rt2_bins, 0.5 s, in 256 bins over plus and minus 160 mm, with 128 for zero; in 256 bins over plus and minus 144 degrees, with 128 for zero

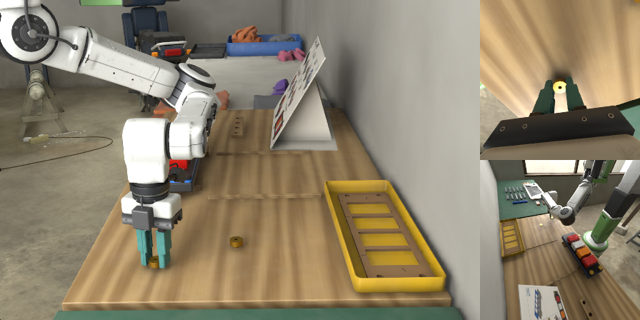R 595 -99 19, -1 -1 -100, 100 -9 -1, 25. Base. Camera 937 -939 533, -20 92 -35, 98 20 -3

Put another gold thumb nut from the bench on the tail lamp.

0 128 127 150 128 128 128 255 128 128 128
